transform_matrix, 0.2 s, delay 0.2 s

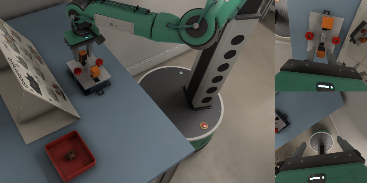R 495 -80 217, 0 0 -100, 0 -100 0, 110. L 605 183 86, 0 1 -100, 93 36 0, 40. Base. Camera 692 951 889, -24 -57 -79, -96 24 12
right matrix: 1.000 0.000 -0.001 0.495 0.000 -1.000 -0.001 -0.080 -0.001 0.001 -1.000 0.217; gripper: 0.110
left matrix: -0.363 0.932 0.000 0.605 0.932 0.363 0.007 0.183 0.007 0.003 -1.000 0.086; gripper: 0.040
base: 0.000 0.000 0.000

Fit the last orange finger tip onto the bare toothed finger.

right matrix: 1.000 0.000 0.000 0.495 0.000 -1.000 0.000 -0.080 0.000 0.000 -1.000 0.217
left matrix: -0.363 0.932 0.000 0.605 0.932 0.363 0.007 0.183 0.007 0.003 -1.000 0.115
